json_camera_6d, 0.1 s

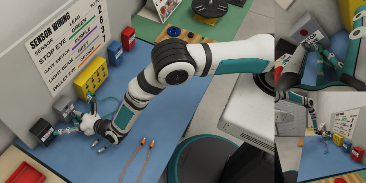R -276 114 1037, -79 -17 59, 34 67 65, 15, tips 0 -15 146, 110 -36 131, 9 13 147, -9 12 147, -109 -35 133. Base. Camera 958, -1 -58 -82
{"arm": {"position": [-0.276, 0.114, 1.037], "rotation": [0.509, -0.718, 0.475, 0.340, 0.675, 0.655], "gripper": 0.015, "thumb": [0.000, -0.015, 0.146], "index": [0.110, -0.036, 0.131], "middle": [0.009, 0.013, 0.147], "ring": [-0.009, 0.012, 0.147], "little": [-0.109, -0.035, 0.133]}, "base": [0.000, 0.000, 0.000]}

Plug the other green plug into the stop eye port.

{"arm": {"position": [-0.277, 0.115, 1.038], "rotation": [0.509, -0.718, 0.475, 0.340, 0.675, 0.655], "gripper": 0.000, "thumb": [0.000, -0.004, 0.141], "index": [0.106, -0.035, 0.134], "middle": [0.003, 0.004, 0.142], "ring": [-0.003, 0.004, 0.142], "little": [-0.109, -0.035, 0.132]}, "base": [0.000, 0.000, -0.001]}
